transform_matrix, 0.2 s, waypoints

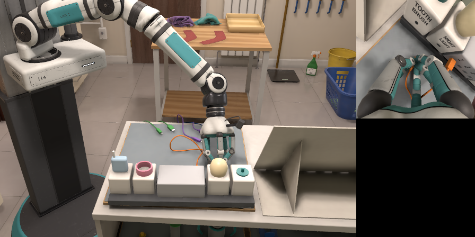R 775 220 884, 49 -37 -79, -77 -61 -19, 0, tips 0 -7 145, 12 -4 148, 2 2 143, -4 13 146, -12 -8 145. Base. Camera 1299 -414 1560, -64 56 -53, 67 75 0
matrix: 0.406 -0.769 0.493 0.775 -0.700 -0.609 -0.374 0.220 0.588 -0.193 -0.786 0.884; gripper: 0.000; thumb: 0.000 -0.007 0.145; index: 0.012 -0.004 0.148; middle: 0.002 0.002 0.143; ring: -0.004 0.013 0.146; little: -0.012 -0.008 0.145
base: 0.000 0.000 0.000

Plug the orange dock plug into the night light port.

matrix: 0.405 -0.772 0.490 0.776 -0.699 -0.607 -0.378 0.219 0.589 -0.189 -0.785 0.879; gripper: 0.031; thumb: 0.000 -0.025 0.146; index: 0.024 -0.008 0.146; middle: 0.014 0.020 0.147; ring: -0.015 0.021 0.146; little: -0.024 -0.009 0.146
base: 0.000 0.000 0.001
